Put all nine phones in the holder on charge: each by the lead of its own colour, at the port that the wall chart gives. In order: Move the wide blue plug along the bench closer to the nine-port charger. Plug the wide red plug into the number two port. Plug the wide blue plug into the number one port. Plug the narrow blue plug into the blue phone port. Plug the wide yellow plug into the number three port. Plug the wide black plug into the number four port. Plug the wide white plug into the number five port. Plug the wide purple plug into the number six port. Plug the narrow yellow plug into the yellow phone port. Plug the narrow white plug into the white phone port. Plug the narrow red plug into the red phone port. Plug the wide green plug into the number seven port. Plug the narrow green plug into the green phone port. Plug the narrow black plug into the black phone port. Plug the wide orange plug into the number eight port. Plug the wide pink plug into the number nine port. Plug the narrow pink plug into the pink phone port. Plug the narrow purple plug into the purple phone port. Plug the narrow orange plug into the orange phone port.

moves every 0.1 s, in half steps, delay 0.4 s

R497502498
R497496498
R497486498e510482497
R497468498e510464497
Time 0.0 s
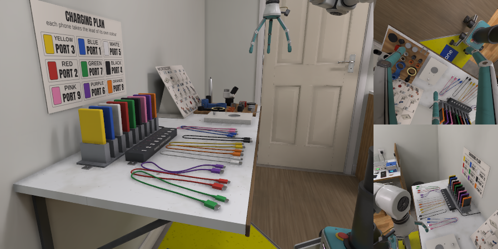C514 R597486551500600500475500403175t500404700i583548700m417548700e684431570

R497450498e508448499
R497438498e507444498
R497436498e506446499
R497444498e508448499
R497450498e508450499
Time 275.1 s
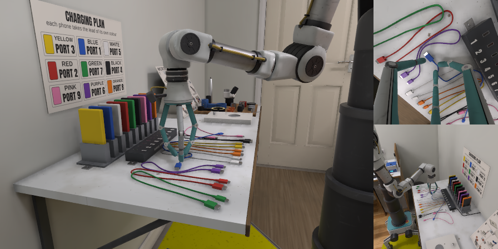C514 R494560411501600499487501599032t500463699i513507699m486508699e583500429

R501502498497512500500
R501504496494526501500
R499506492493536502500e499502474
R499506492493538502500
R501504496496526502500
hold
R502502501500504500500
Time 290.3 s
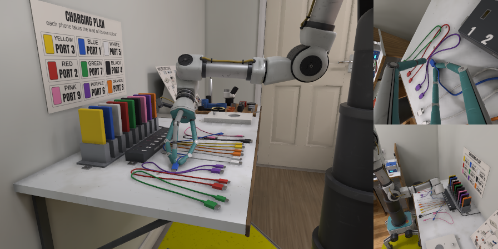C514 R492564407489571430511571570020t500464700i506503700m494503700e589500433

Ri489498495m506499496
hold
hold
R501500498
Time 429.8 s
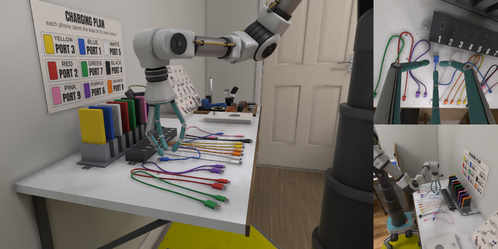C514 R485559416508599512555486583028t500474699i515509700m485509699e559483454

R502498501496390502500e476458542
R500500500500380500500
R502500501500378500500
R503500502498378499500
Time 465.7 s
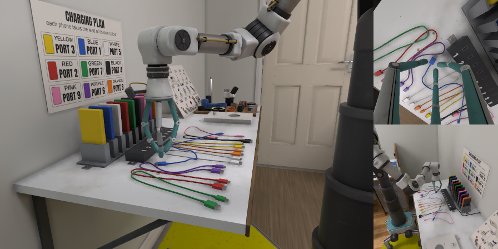C514 R481559412500600500493500600022t500469700i510505700m490505700e561481459

R503512502
hold
hold
hold
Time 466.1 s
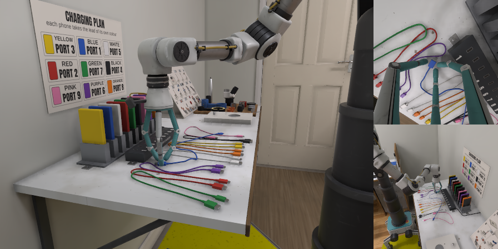C514 R481565412500600500494500600022t500469700i510505700m490505700e561482457

Rt500511500i500501500
Rt500510500
Rt500510500
Rt500510499
Rt500511499i500499500
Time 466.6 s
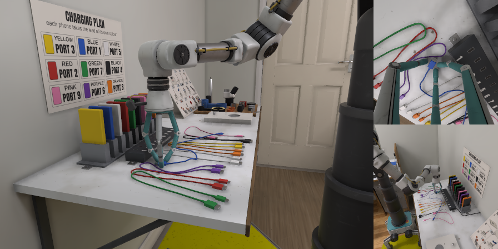C514 R481566412500600500494500600021t500472700i510505700m490505700e561482457

Ri500498500
Rt500506498i500495499m500496499
Rt500504497i500493499m500494499
Rt500501497i499490499m500492499
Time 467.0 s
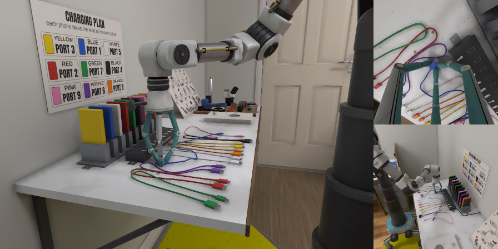C514 R481566412500600500494500600015t500482700i509508700m490507700e561482457

Rt500500497i499490499m500491499
Rt500501498i499490499m501492499
hold
hold
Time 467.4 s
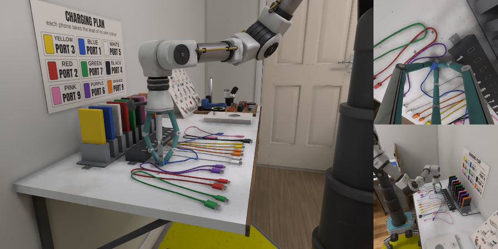C514 R481566412500600500494500600015t500481699i510506699m490506699e561482457

hold
Rt500497501i494501500m501504500
hold
Ri494500500
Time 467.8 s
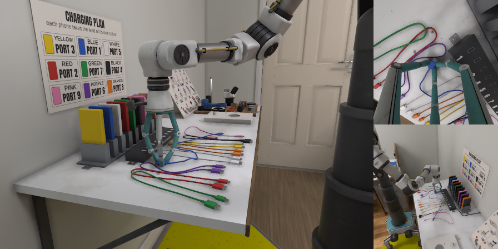C514 R481566412500600500494500600016t500476698i509501699m491501699e561482457

Rt500505499i495498498m506497498
Rt500513496i487493493m516491493
Rt500520494i478488488m524486489
Rt500519494i477487487m524487488
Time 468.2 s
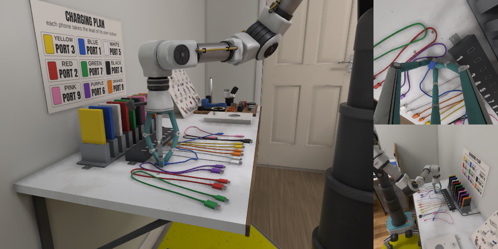C514 R481566412500600500494500600014t500473699i504502699m492504699e561482457

hold
R507490498
R510482493501496498500
R517480490501484498500
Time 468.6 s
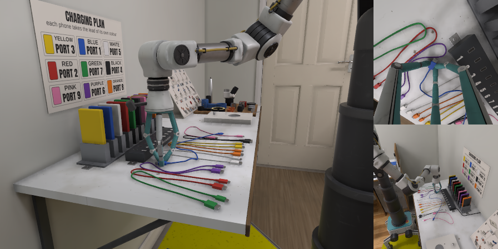C514 R481566412500600500494500600007t500478698i503501698m495502698e561482457

R524484488501470498500
R527490488500460500500
R528492486500456500500e495488516
R528496486500454500500e492486517
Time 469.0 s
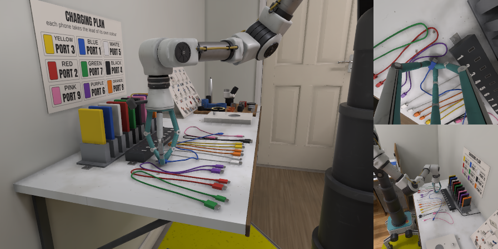C514 R483563411501600501489499599007t500478698i503501698m495502698e561482458

R527496488500454500500
R528498486498454499500
R528496486498454499500
R528496486498454499500
